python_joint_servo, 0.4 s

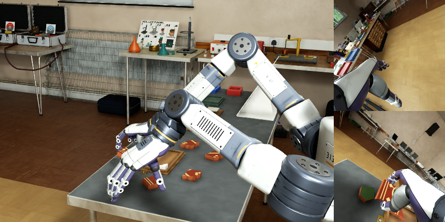R joints -24 137 -20 103 34 -26 126, 548 -592 93, 24 -19 -95, 75 -59 30, 57, tips 16 9 125, 24 81 126, 7 82 125, -10 43 56, -22 41 51. L joints 106 2 -84 72 -112 88 -111, 619 -88 218, 0 0 -100, -100 0 0, 96, tips 15 12 123, 21 -106 124, 4 -106 125, -13 -107 122, -28 -104 102. Torso joints 515. Base. Camera 796 766 688, -26 -92 -30, -96 27 2
right.servo_j([-0.424, 2.390, -0.342, 1.791, 0.599, -0.450, 2.192])
right.gripper.move(0.057)
right.move_thumb(0.016, 0.009, 0.125)
right.move_index(0.024, 0.081, 0.126)
right.move_middle(0.007, 0.082, 0.125)
right.move_ring(-0.010, 0.043, 0.056)
right.move_little(-0.022, 0.041, 0.051)
left.servo_j([1.843, 0.038, -1.468, 1.253, -1.952, 1.535, -1.939])
left.gripper.move(0.096)
left.move_thumb(0.015, 0.012, 0.123)
left.move_index(0.021, -0.106, 0.124)
left.move_middle(0.004, -0.106, 0.125)
left.move_ring(-0.013, -0.107, 0.122)
left.move_little(-0.028, -0.104, 0.102)
torso.move(0.515)
base.move(0.000, 0.000, 0.000)

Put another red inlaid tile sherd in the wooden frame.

right.servo_j([-0.525, 2.515, -0.399, 1.674, 1.231, -0.398, 1.904])
right.gripper.move(0.043)
right.move_thumb(0.016, 0.031, 0.122)
right.move_index(0.023, 0.070, 0.124)
right.move_middle(0.006, 0.070, 0.123)
right.move_little(-0.021, 0.041, 0.051)
left.servo_j([1.842, 0.038, -1.469, 1.254, -1.953, 1.534, -1.937])
